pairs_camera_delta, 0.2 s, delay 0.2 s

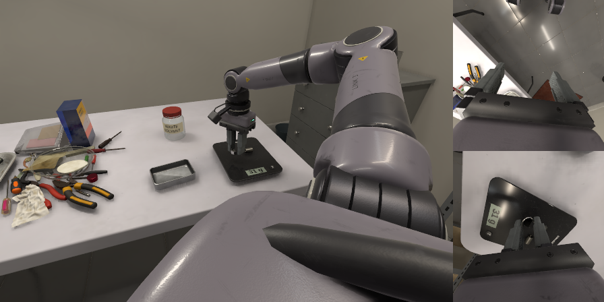R 31 -9 693, -1 84 55, -82 -32 47, 24. L -306 81 137, 0 84 55, -45 49 -75, 94. Camera 434, 0 -84 -55

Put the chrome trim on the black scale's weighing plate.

R: position x=+19 y=+13 z=+17 rotation rx=+0.1 ry=+0.2 rz=-0.2 grip=-24 | L: position x=+0 y=+0 z=+0
